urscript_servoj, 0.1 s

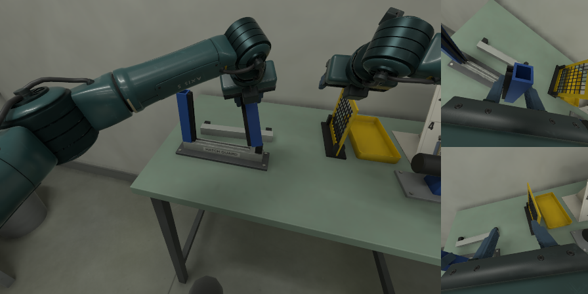R joints 106 60 -94 114 -130 80 75, 564 -306 269, 76 -25 -60, -31 -95 0, 70. L joints 90 -2 -76 69 -126 79 71, 605 -103 218, 60 -17 -78, -3 -98 19, 40. Torso joints 390. Base. Camera 114 -5 478, 76 -4 -64, -6 -100 0
servoj([1.8470, 1.0440, -1.6448, 1.9975, -2.2719, 1.3889, 1.3175]) # right
rq_move(93) # right
servoj([1.5627, -0.0262, -1.3324, 1.2032, -2.2057, 1.3792, 1.2448]) # left
rq_move(163) # left
set_torso([0.390])
set_base([0.000, 0.000, 0.0000])

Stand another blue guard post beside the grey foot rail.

servoj([1.8470, 1.0442, -1.6451, 1.9983, -2.2724, 1.3893, 1.3183]) # right
servoj([1.5671, -0.0449, -1.3932, 1.2331, -2.2918, 1.3087, 1.1998]) # left
rq_move(186) # left
set_base([0.000, 0.000, -0.0001])
